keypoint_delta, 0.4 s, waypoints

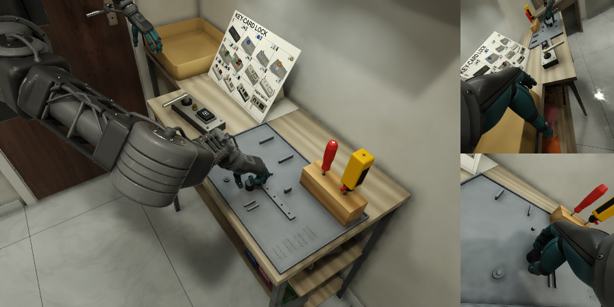R 55 751 621, 0 100 -1, 96 1 29, 40, tips 15 19 125, 24 75 125, 6 75 126, -10 40 66. L -362 634 1264, 0 100 0, -84 0 54, 96, tips 15 12 123, 21 -106 124, 4 -106 125, -13 -107 122. Base. Camera 783, 0 71 71, 100 1 0

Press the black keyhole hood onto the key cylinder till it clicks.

R500500500512501503488500496t500507500i500495500m500494500r500500499 L500500500t500500500
